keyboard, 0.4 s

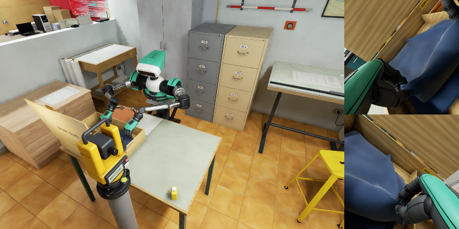R -530 964 1154, -8 99 -15, -51 -17 -85, 1, tips 14 38 123, 21 54 126, 4 54 126, -13 47 122, -27 49 110. L -337 960 1052, -8 99 -14, 75 15 65, 0, tips 18 -40 124, 24 -55 127, 4 -48 124, -13 -47 122, -28 -49 109. Base. Camera 1862, -1 59 81, 100 1 0

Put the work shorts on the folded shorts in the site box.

R> d18 f37 w33 i4 q2 l2 x1 L> d19 f38 w33 i4 e7 l3
